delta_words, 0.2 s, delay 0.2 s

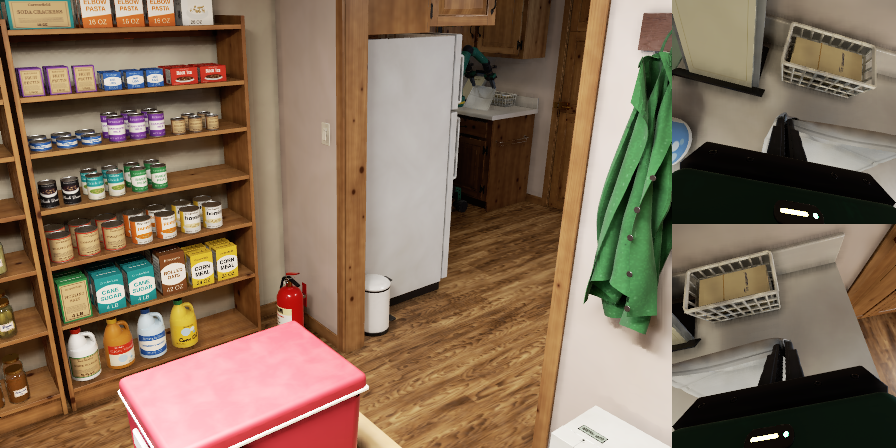R 1463 723 5670, 42 86 30, 60 -1 -80, 7. L 1318 722 5863, 41 86 30, 59 0 -80, 3. Base. Camera 944, 0 34 94, 100 1 0

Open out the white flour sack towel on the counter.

R right 44 up 78 away 29 tipaway 9 cw 2 tipright 12 close 2 L right 49 up 78 away 35 tipaway 9 cw 1 tipright 13 open 1 B500500500
